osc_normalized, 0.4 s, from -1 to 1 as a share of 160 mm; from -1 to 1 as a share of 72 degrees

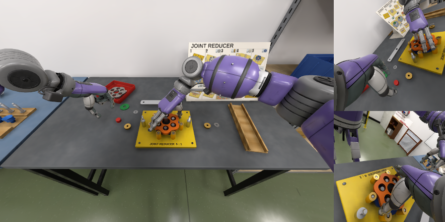R 486 -14 54, 2 -1 -100, -52 86 -2, 96, tips 15 -3 124, 27 143 98, 3 127 121, -10 35 63. L 488 238 117, 0 0 -100, -85 53 0, 28, tips 15 -17 125, 15 -77 126, 6 -43 74, -10 -40 66. Base. Head 0 45. Camera 182 0 418, 71 0 -71, 0 -100 0

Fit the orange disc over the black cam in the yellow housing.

[0.001, 0.002, -0.026, 0.000, 0.000, 0.000, -1.00, 0.000, 0.000, 0.000, 0.000, 0.000, 0.000, 0.000, 0.000, 0.000, 0.000, 0.000, 0.000, 0.000, 0.000, 0.000, 0.000, 0.000, 0.000, 0.42, 0.000, 0.000, 0.000, 0.000, 0.000, 0.000, 0.000, 0.000, 0.000, 0.000, 0.000, 0.000, 0.000, 0.000, 0.000, 0.000, 0.000]
